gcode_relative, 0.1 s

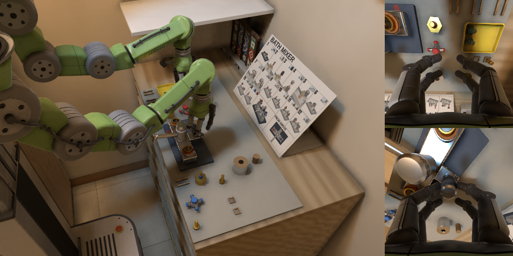R 557 38 93, 0 0 -100, 80 61 0, 28, tips 18 -22 147, 18 22 147, -18 20 147, -18 -21 146. L 563 265 125, 0 0 -100, 0 100 0, 27, tips 19 22 146, 18 -22 147, -18 -21 146, -18 21 146. Base. Camera 280 -682 896, 22 66 -72, 95 -32 0

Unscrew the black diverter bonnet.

T1 G91 G1 X1.6 Y1.0 Z-0.4 A0.0 B0.0 C5.0 S11.6
T1 M100 (thumb) -1.0 13.7 -4.8
T1 M100 (index) 0.0 -19.4 -7.7
T1 M100 (middle) 0.0 -19.5 -8.0
T1 M100 (ring) 0.0 18.3 -7.0
T2 G91 G1 X0.0 Y0.0 Z0.0 A0.0 B0.0 C0.0 S27.0
